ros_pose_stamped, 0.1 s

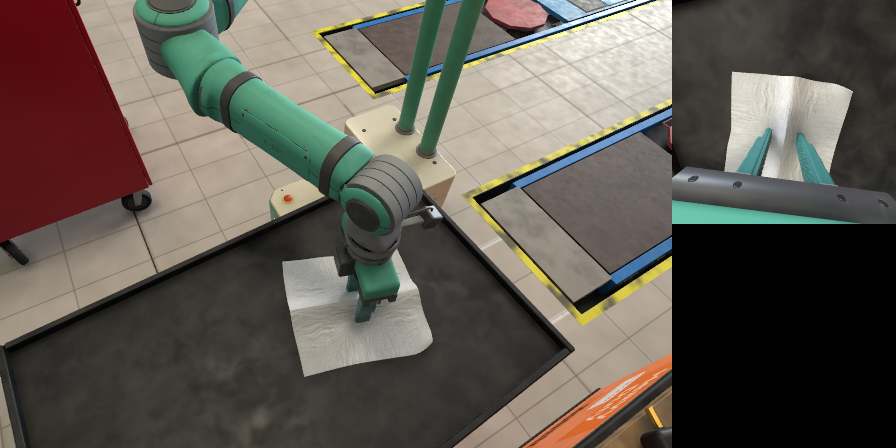R 283 659 925, 0 0 -100, 29 96 0, 44. Camera 506 898 1583, -33 -48 -81, -87 50 6
pose: {position: {x: 0.2827, y: 0.6587, z: 0.9255}, orientation: {x: 0.145, y: 0.989, z: 0.000, w: 0.000}}
gripper: {position: 0.0440}

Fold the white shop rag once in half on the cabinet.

pose: {position: {x: 0.2834, y: 0.6577, z: 0.9242}, orientation: {x: 0.147, y: 0.989, z: 0.000, w: 0.000}}
gripper: {position: 0.0391}
